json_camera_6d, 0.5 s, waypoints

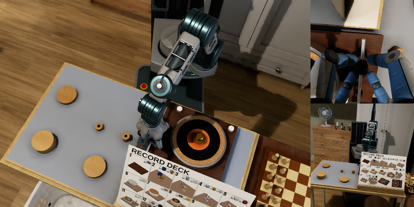R -13 129 1234, -1 45 90, -46 -80 39, 34, tips 0 -27 158, 27 0 158, 0 27 158, -27 0 158. Base. Camera 2053, 1 -45 -89
{"arm": {"position": [-0.013, 0.129, 1.234], "rotation": [-0.890, 0.403, -0.212, -0.455, -0.800, 0.391], "gripper": 0.034, "thumb": [0.000, -0.027, 0.158], "index": [0.027, 0.000, 0.158], "middle": [0.000, 0.027, 0.158], "ring": [-0.027, 0.000, 0.158]}, "base": [0.000, 0.000, 0.000]}

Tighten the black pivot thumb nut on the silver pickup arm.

{"arm": {"position": [-0.012, 0.129, 1.234], "rotation": [0.021, 0.894, -0.448, -1.000, 0.010, -0.026], "gripper": 0.034, "thumb": [0.000, -0.027, 0.158], "index": [0.026, 0.000, 0.158], "middle": [0.000, 0.027, 0.158], "ring": [-0.027, 0.000, 0.158]}, "base": [0.000, 0.000, 0.000]}
